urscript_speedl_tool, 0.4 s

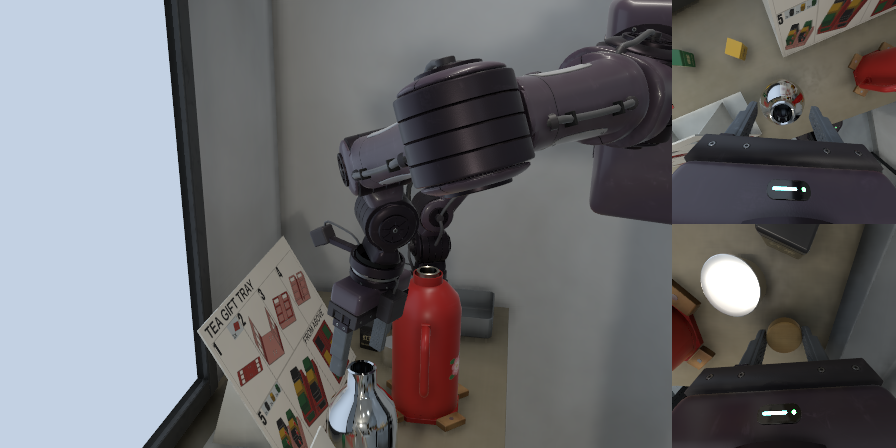R 186 725 1356, 1 100 0, 8 0 100, 50. L 24 479 852, -16 98 13, 65 0 76, 75. Base. Camera 761, 0 33 94, 100 1 0

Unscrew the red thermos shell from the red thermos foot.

speedl(in_tool([0.000, 0.000, -0.007, 0.00, 0.00, 0.00]), a=5) # right
rq_move(91) # right
speedl(in_tool([0.000, 0.000, 0.000, 0.00, 0.00, 0.00]), a=5) # left
rq_move(81) # left
set_base([0.000, 0.000, 0.000])
